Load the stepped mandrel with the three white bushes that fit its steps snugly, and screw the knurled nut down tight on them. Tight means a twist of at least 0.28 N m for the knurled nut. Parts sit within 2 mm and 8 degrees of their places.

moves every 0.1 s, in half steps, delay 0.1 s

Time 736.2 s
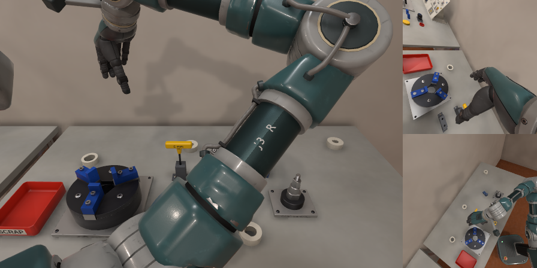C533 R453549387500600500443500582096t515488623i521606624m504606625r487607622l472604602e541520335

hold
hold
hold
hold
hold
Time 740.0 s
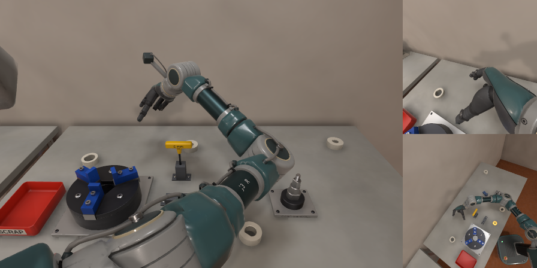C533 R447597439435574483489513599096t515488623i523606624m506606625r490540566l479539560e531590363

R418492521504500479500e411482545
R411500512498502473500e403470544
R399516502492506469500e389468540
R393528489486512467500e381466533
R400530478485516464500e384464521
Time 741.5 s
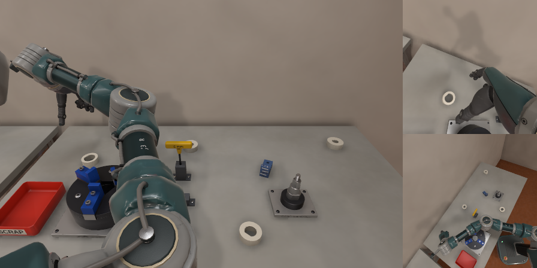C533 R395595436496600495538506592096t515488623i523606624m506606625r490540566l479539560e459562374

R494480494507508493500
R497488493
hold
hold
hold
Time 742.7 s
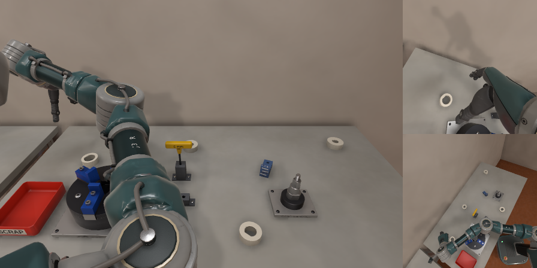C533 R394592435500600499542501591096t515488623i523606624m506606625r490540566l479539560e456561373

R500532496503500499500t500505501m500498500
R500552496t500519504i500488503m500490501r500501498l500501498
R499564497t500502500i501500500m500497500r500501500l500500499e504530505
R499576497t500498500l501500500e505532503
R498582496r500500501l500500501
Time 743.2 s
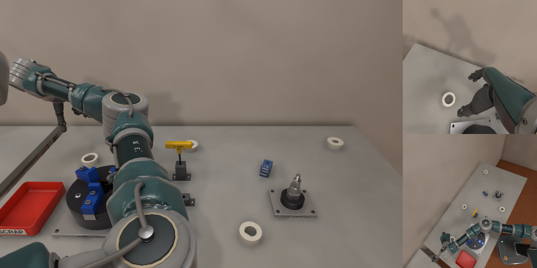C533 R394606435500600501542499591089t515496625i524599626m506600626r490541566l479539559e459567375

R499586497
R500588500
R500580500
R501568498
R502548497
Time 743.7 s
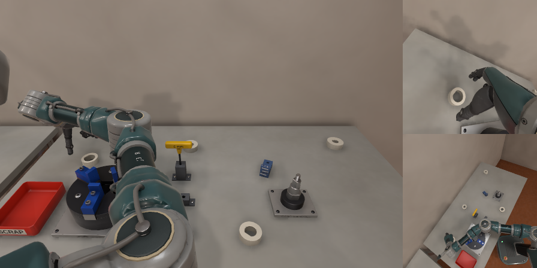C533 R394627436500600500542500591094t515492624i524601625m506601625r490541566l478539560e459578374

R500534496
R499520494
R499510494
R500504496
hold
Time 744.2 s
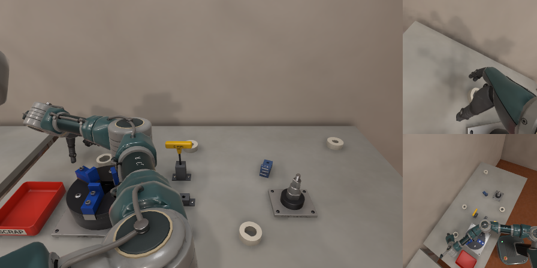C533 R394633435500600501542499591094t515492624i524601625m506601625r490541566l478539560e459581374

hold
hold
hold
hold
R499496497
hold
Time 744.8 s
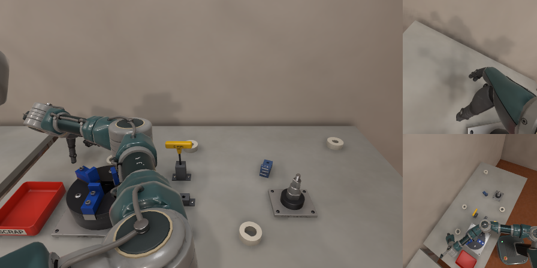C533 R394633436500600501542499591094t515492624i524601625m506601625r490541566l478539560e459581374

hold
hold
R514496497500508500500
R528492494500518500500
R544490495500526500500
R555486492500532500500e525490509
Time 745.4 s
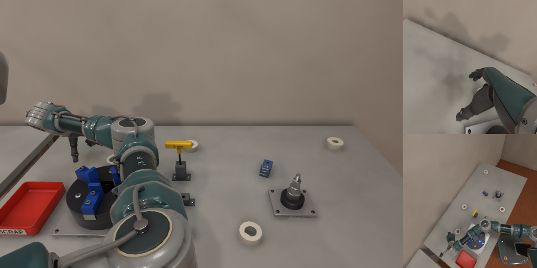C533 R398632435500600501550500587094t515492624i524601625m506601625r490541566l478539560e460581374

R566484490498534499500
R570482488498534499500
R564490489500534500500
R553502491500534500500
R536512492498530499500
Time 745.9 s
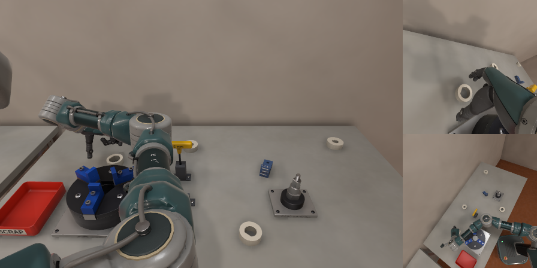C533 R416629433500600500575500566094t515492624i524601625m506601625r490541566l478539560e471581377

R522516495498522499500
R508512495501512498500
R502508497
R499502497500500500500
R499500497
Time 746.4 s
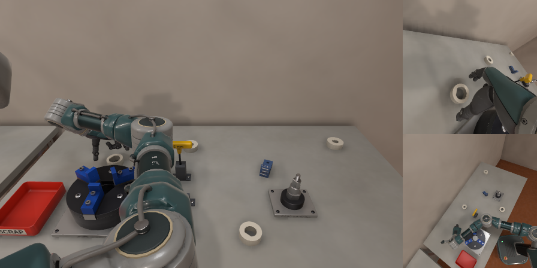C533 R418632433500600500582500557094t515492624i524601625m506601625r490541566l478539560e470583377

hold
hold
R505518503t500505500i500494500m500494500
R508536510t500511500i500488500m500489500
R507542507t500511500i500488500m500488500
R502532501t500510500i500488500m500488500
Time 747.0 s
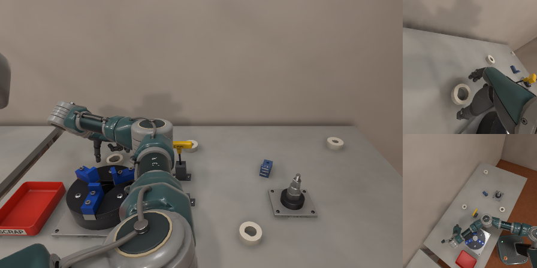C533 R419637434500600500582500558078t515500625i524593625m506594625r490541566l478539560e470585376

R499522497t500511500i500488500m500488500
R499512497t500512500i500488500m500488500
R499504497t500510500i500489500m500488500
Rt500498500i499500500m500495500
Rt500502500i499499500m500500499
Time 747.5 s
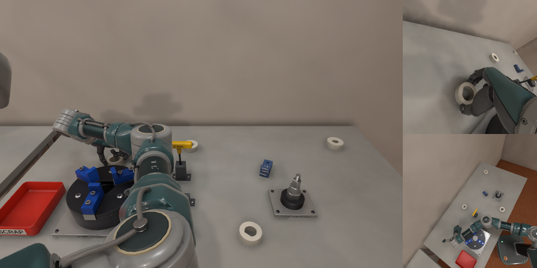C533 R420642435500600500582500558053t515510625i524579626m506578626r490541566l478539560e470587376

Rt500510499i499497499m500499499r500500498l501500498
Rt501516498i500493499m500496498r500500497
Rl501500497
Rt501515498i499490499m500492498r500500497
Rm500492499r500500497l501500498
R500496496l501500498
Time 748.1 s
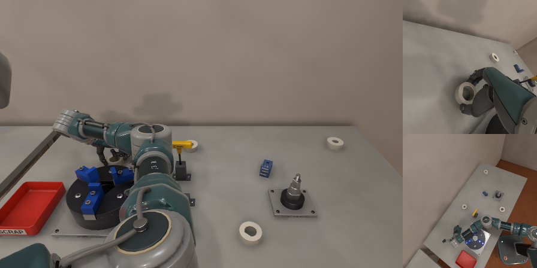C533 R419642435500600500582500558052t515512624i524579625m506578625r490540562l479539557e470587376

R500482496r500500497l500500498
R499462497
R499440497r500501497l500500498e501468506
R502426497
R501410498r500501498l500501498
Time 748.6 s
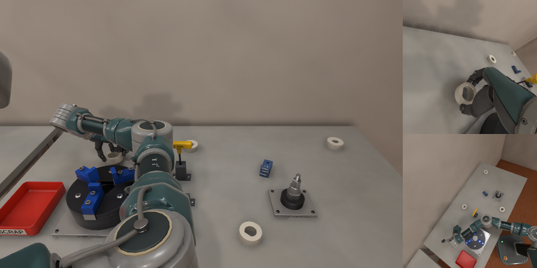C533 R419635434500600500582500558052t515511624i524578625m506578625r490540559l479539554e470584376

R503400499
R501398498r500501498
R502402497
R500412496l500501499
R499422497
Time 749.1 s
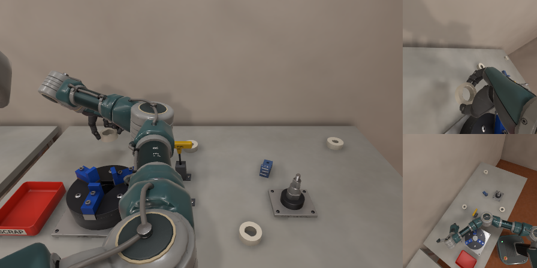C533 R420608435500600500582500558052t515511624i524578625m506578625r490542556l478540552e470570378

R499442497e492452497
R499460497e498454496
R499474497e495472497
R498486496e495488497
R499494497
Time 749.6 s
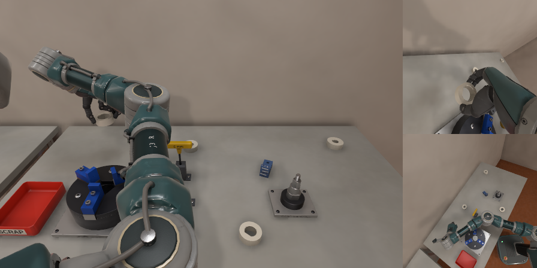C533 R420597435500600500582500558052t515511624i524578625m506578625r490542556l478541551e470562377

hold
hold
hold
B498499500
B494494500
R500498496 B488487500
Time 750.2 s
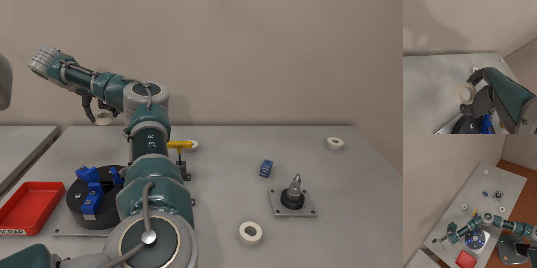C533 R420597435500600500582500558052t515511624i524578625m506578625r490542556l478541551e471561377

B482480500
B475473500
B470467500
B465462500
B461458499
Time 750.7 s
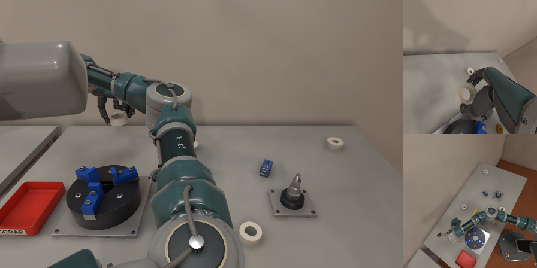C533 R437596432500600500582500558052t515511624i524578625m506578625r490542556l478541551e491561374

B457454500
B454451500
B452448500
B451447499
B451447500
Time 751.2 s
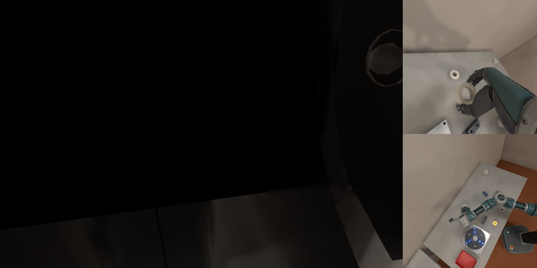C533 R472596428500600500582500557052t515511624i524578625m506578625r490542556l478541551e525561369

B451448500
B452449500
B455451500
B458455500
B462459500
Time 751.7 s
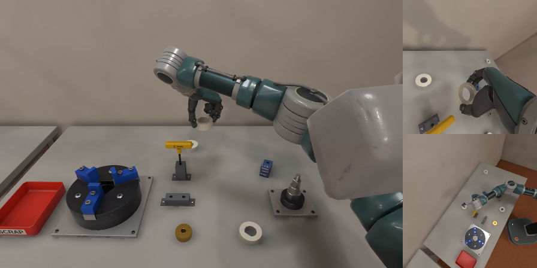C533 R508596423500600500582500557052t515511624i524578625m506578625r490542556l478541551e560561364

B466464500
B472469500
B477475500
B483482500
B489489500
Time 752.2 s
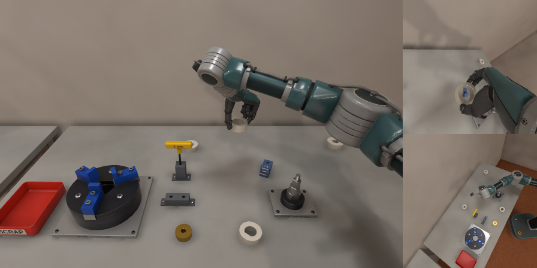C533 R531597420500600500582500557052t515511624i524578625m506578625r490542556l478541551e581561361

hold
hold
hold
hold
hold
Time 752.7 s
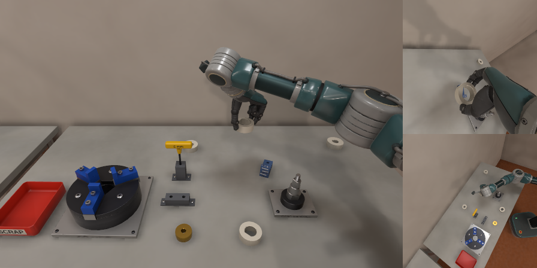C533 R532597419500600500582500558052t515511624i524578625m506578625r490542556l478541551e582561361

Rt502516499r499501500
hold
hold
R502490494500490500500e514490500
R506482490500480500500e529478502
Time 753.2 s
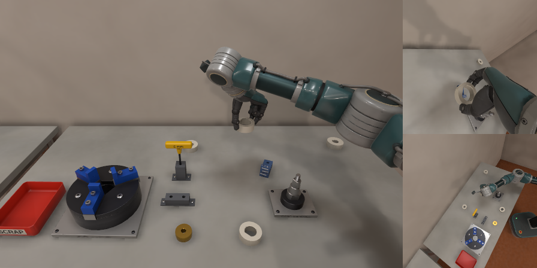C533 R533597419500600500582500558052t516511625i524578625m506577625r490543556l478541551e584561361

R516478482500468500500e554470504
R523486472500456500500e575476505
R529496462500446500500e598494503
R534506455500438500500e607510500
R536510452500434500500e611516493
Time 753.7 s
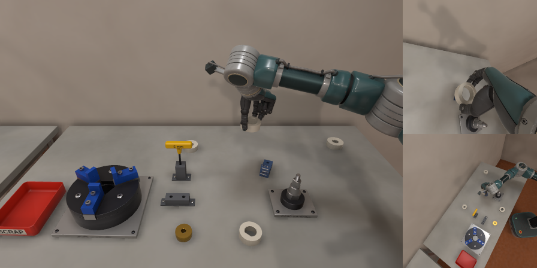C533 R538594413500600500554500584052t516511625i524578625m506577625r490543556l478541551e605557362

R539512451500432500500e610512485
R536514452500432500500e607518478
R536514452498434499500e599532475
R536512452497434501500e596530469
R536512452499434502500t500516498
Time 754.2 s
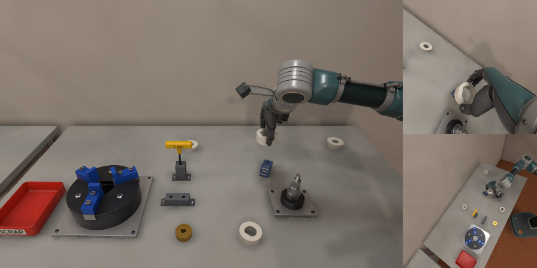C533 R548598401501600500496500600052t516511625i524578625m506577625r490543556l478541551e632562356

R536512452500434500500
R535512453500434500500
R536512454499434502500
R536514454497434501500
R535518456498432499500
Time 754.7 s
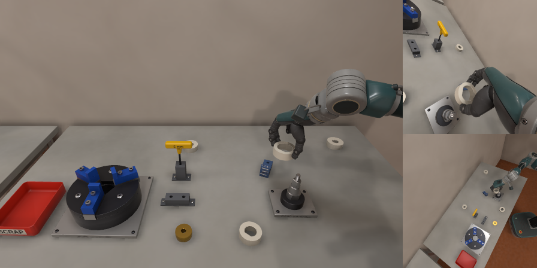C533 R556601390500600501445499584052t515511624i524578625m506577625r490543556l478541551e649566347

R532522461500434500500
R524528470499440502500
R516530479499448502500
R509526489500462500500
R506518494500474500500
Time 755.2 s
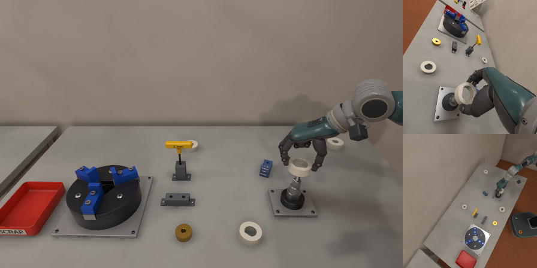C533 R564608381500600501408499539052t515511624i524578625m506577625r490543556l478541551e660569337

R500510496498486499500
hold
R499502497
hold
hold
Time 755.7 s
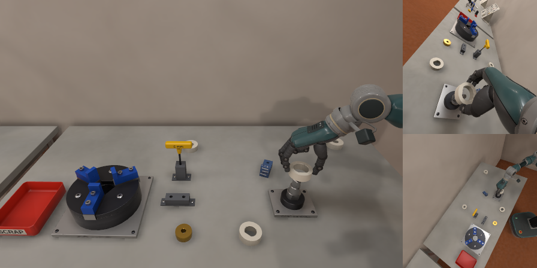C533 R564610381500600500405500531052t515511624i524578625m506577625r490543556l478541551e659569337

hold
hold
hold
R498498496
R497498498
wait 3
R501500503502498501500
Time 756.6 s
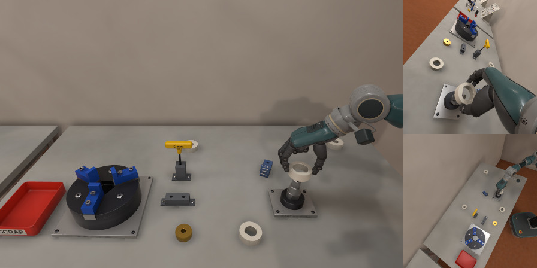C533 R564610381500600500405500531052t515511624i524578625m506577625r490543556l478541551e659569338

R502502511502496501500
R502506508
R501512503
R499528497
R500544496
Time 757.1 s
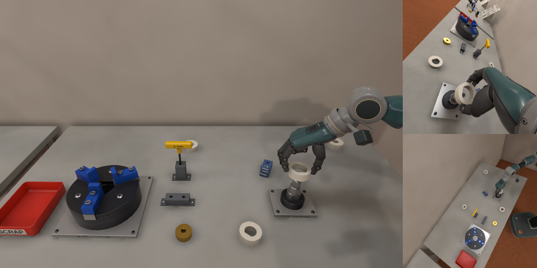C533 R564614383500600500404500529052t515511624i524578625m506577625r490543556l478541551e659570338

R500554496
R501554498
R499546497
R498534496
R499518494
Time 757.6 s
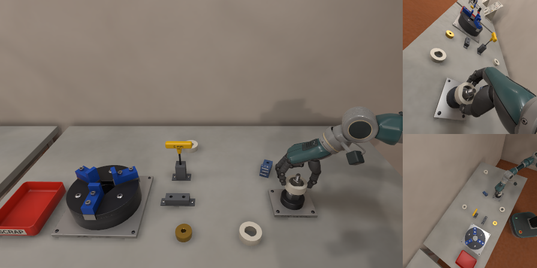C533 R564626383500600500404500529052t515511624i524578625m506577625r490543556l478541551e659572338

hold
hold
hold
R498500499
R498504499
R499508497t499515498m501493498
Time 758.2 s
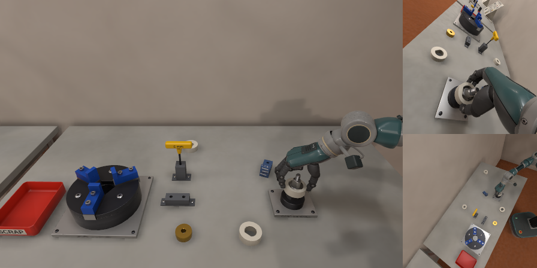C533 R564628383500600500404500529052t515511624i524578625m506577625r490543556l478541551e659572338

R499510497
R499510497
R499510497t501516499i499492499m500494499
R499508497
R499508497
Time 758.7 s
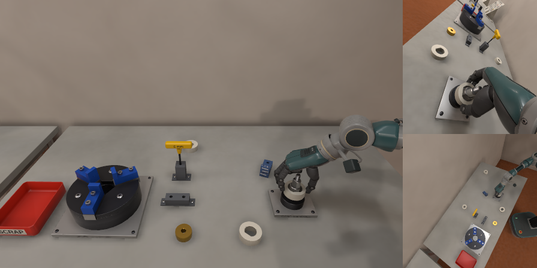C533 R565631383500600500404500529052t514511624i524578625m506577625r490543556l478541551e659572338

R498508499
R498510499t502516498
R499510497
R499510497
R499510497
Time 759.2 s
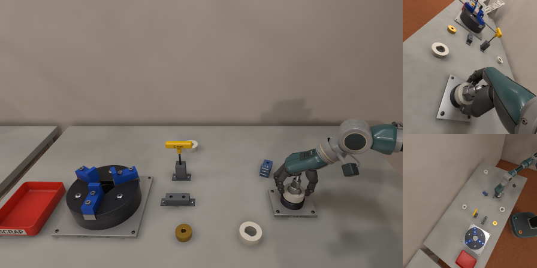C533 R565633383500600500404500529052t515511624i524578625m506577625r490543556l478541551e659573338

R499510497
R499510497
R499498497
hold
hold
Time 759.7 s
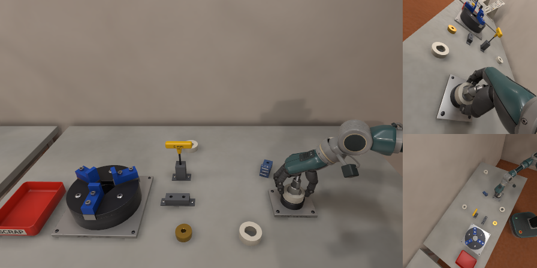C533 R564633383500600500404500529052t515511624i524578625m506577625r490543556l478541551e658573338

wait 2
Rt502516499
Rt502511499i499494499m500496499
R498502496t500503500i500498500m500499500
R498502496499498497500t500499500i500501500m500501500
Rt500499500i500502500m500502500
R499498497500500500500t500499500i500502500m500502500
R500490496t500498500i500503500m500503500
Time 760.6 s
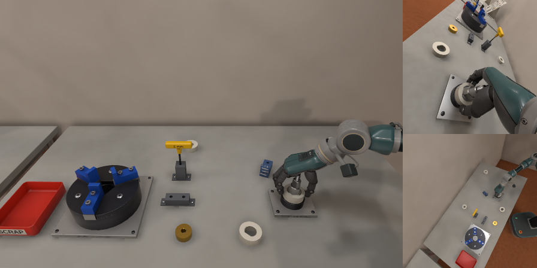C533 R564634383501600500404501529056t515508624i524580625m506579625r490543556l478541551e658573339

R500478496500502500500t500495500i500508500m500508500r500499502l500500501
R499468497500510500500t500490500i500513500m500513500
R496460495500520500500t500486500i500516500m500517500r500498506l501498505
R487448487500532500500t500488500m500515500r500499504l501499503
R473442476501542498500t500494500i500509500l501498506
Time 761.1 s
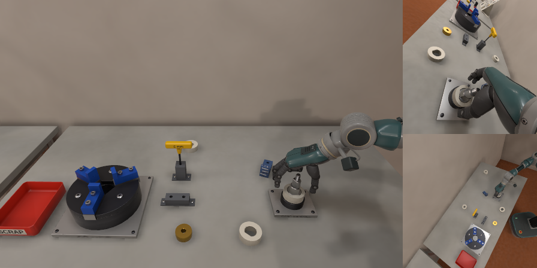C533 R564625382500600500409500541088t515494624i524597626m506597625r490541561l478540555e659572338

R448462455501552498500r500500502
R427490439501558498500
R418510431500562500500r500500502l500500502
R417520430500564500500r500500502e400512571
R416526427502564501500r500500502
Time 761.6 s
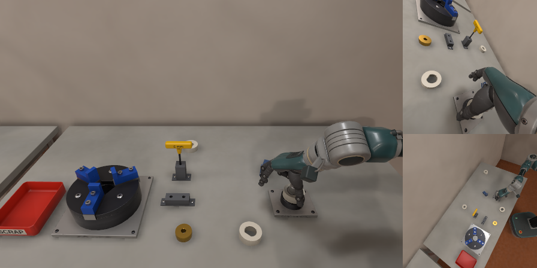C533 R548622370501600500437501577094t515493624i524602626m506601625r490541564l478539559e650573346

R418526428502564501500r500500502
R430530439500558500500l501500500
R448530452500550500500
R470530469500538500500
R486528481500526500500
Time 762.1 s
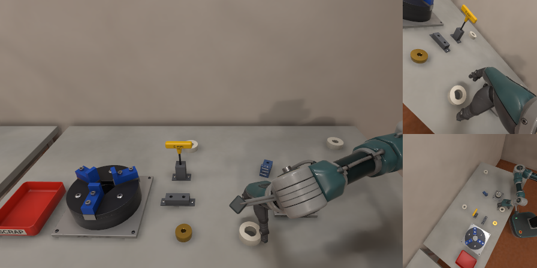C533 R530630355500600500485500599094t515493624i524602626m506601625r490541566l479539560e611581362

R494520491500514500500
R498512496
R498504499
hold
hold
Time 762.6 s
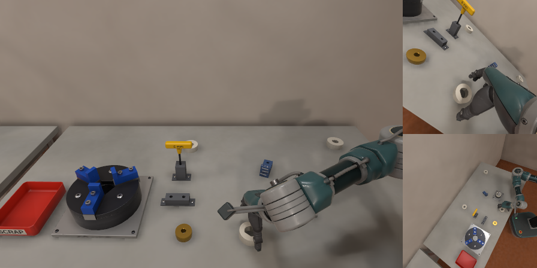C533 R529633354500600500491500600094t515493624i524602626m506601625r490541566l479539560e608583362

hold
R503510507t500505500i500495500m500494500
R506522516t500511500i500489500m500489500
R505532515t500511500i500489500m500488500
R500532504t500510500i500490500m500488500
R499526497t500511500i500490500m500488500
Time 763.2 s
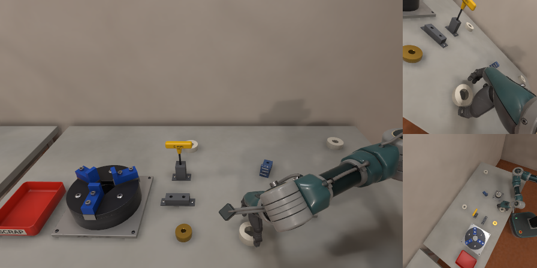C533 R530639357500600500491500600070t515504625i524589626m506588625r490541566l479539560e610586361

R500518496t500511500i500490500m500488500e501502498
Rt500510500i500490500m500488500
R499502497500500500500t500504500i500490500m500499500
Ri499500499m500499499
Rt501510499i499499499m500497498r500500497l500500498
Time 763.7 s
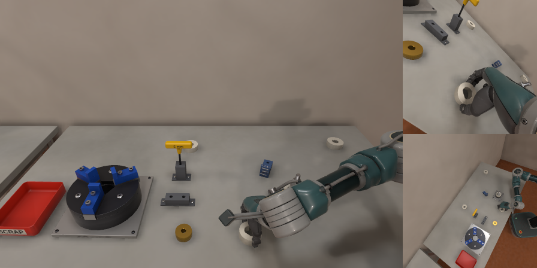C533 R530641357500600500491500600054t515511625i524579626m506579625r490541566l479539560e610586361

Rt501515498i499497499m500494498l501500497
Rm500494499
Rt501515498i499492499m500491498r500500497l501501497
Rm500491499
Rr500500497l500500498
Rr500501497l500500498
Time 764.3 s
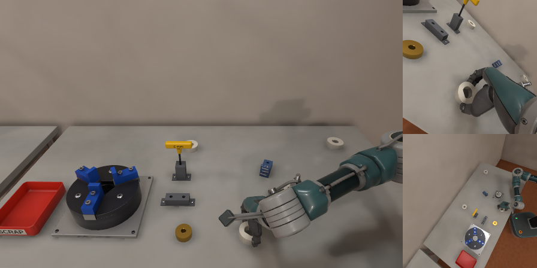C533 R530642357500600500491500600052t515513624i524580625m506579625r490541561l479540555e610586361

hold
Rr500501497l500501498
hold
hold
R503488499500490500500t500514498r500501498l500501498
R505476503500480500500
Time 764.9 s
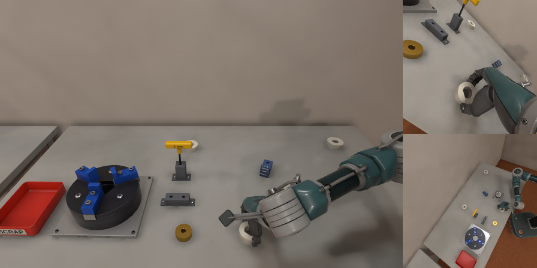C533 R530641357500600500488500599052t515513624i523580625m506579625r490542557l478541552e611585361

R513460509500466500500
R520450513500454500500
R533444523500442500500
R542442531500434500500
R548440533500430500500
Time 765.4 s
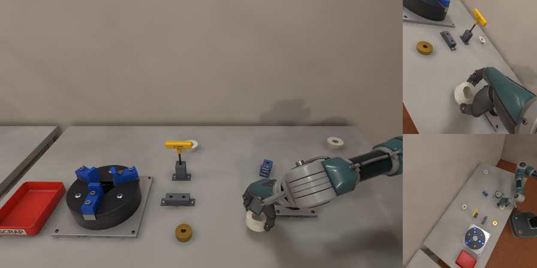C533 R537629362501600500447501585052t515512624i523580625m506578625r490542556l478541551e632576356

R549440534499430502500
R548440536499430502500
R548440536499430502500
R549440539499430502500
R551442540500432500500
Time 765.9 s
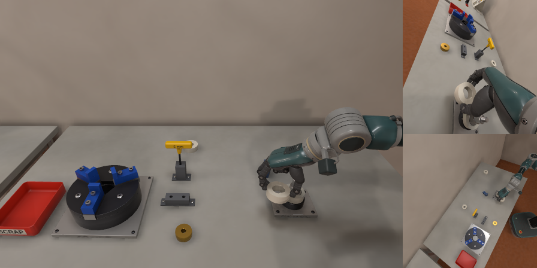C533 R550614372501600500407501538052t515512624i523580625m506578625r490542556l478541551e652570344

R554450542500430500500
R555458540500430500500
R548478536499436502500
R538500527499444502500
R522516517500458500500
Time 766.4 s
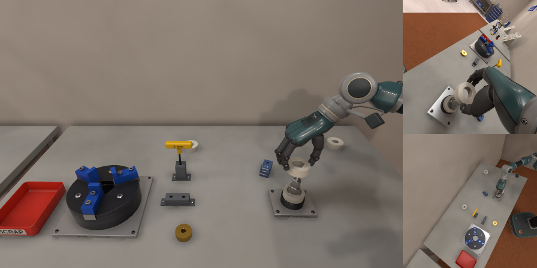C533 R563606382500600500402500481052t515512624i523580625m506578625r490542556l478541551e652570344

R512520508501472498500
R504516500501486498500
R501508498
hold
Re501490503
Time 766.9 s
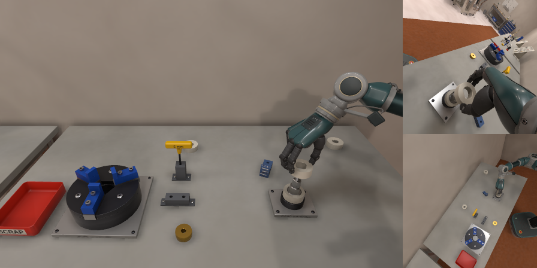C533 R565609383500600500405500468052t515512624i523580625m506578625r490542556l478541551e650571345

Ri500493500
hold
hold
R498508496
R496520495
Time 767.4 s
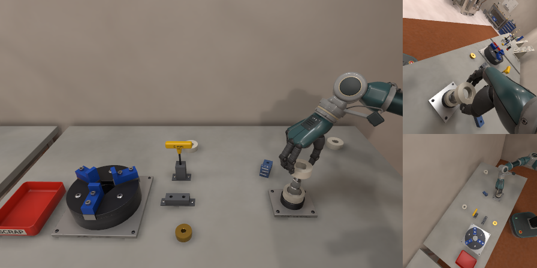C533 R565610383500600500405500468052t515512624i524580625m506578625r490542556l478541551e651570345

R498538496
R498548496
R500546496
R500536496
R500520496
